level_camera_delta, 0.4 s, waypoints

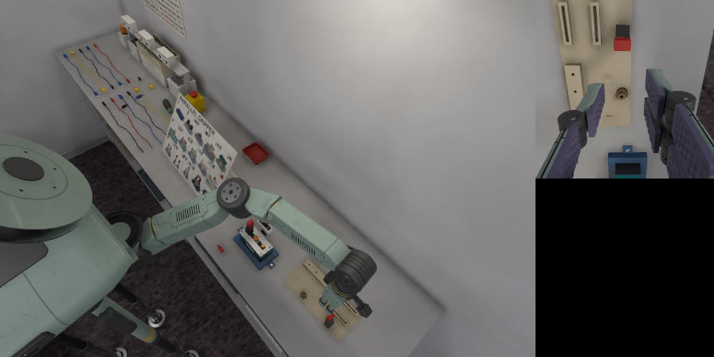R 209 898 235, -1 100 0, -76 -1 -65, 34. Base. Camera 1094, 2 81 59, 100 -3 0

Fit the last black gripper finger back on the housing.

R525542475500500499500 B500500500
